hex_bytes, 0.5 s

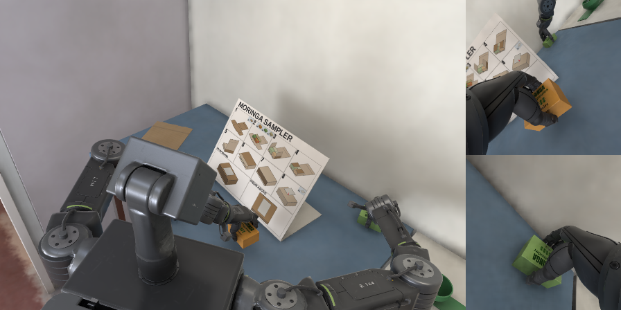R 493 883 820, 6 98 18, 54 -18 82, 72, tips 13 -1 105, 17 83 106, 3 84 105, -10 84 102, -23 84 88. L 65 832 695, 12 99 7, -83 14 -55, 52, tips 13 -8 105, 17 -73 106, 3 -73 105, -10 -74 102, -23 -76 91. Base. Camera 1709, 2 62 79, 100 -4 0

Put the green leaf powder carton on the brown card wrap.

80280680280080080055E8008888037FF7907FE80179780080178D7FF7FE79082A8038047FD8008008008A1800800800800800800800800800800800800800800800800800800
